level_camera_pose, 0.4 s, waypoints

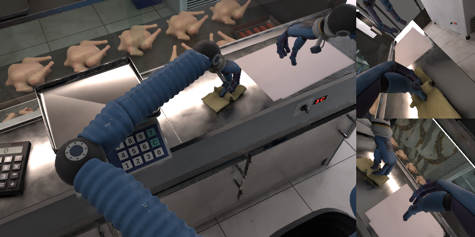R 359 764 866, -5 100 7, -65 -9 75, 30, tips 15 19 145, 23 64 142, 6 64 142, -11 65 137. L 153 877 819, -2 100 -1, -79 -2 -61, 9, tips 14 -22 144, 23 -45 142, 6 -46 142, -11 -42 137. Camera 898, -2 78 62, 100 2 0
R590691467495600507435491575030t500500500i500500500m500500500r500500500 L538719455498600499421498439009t500500500i500500500m500500500r500500500

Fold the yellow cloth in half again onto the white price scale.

Rt500499500m500501500 L538709455499600499421498439000t501491501i499505498m500503499
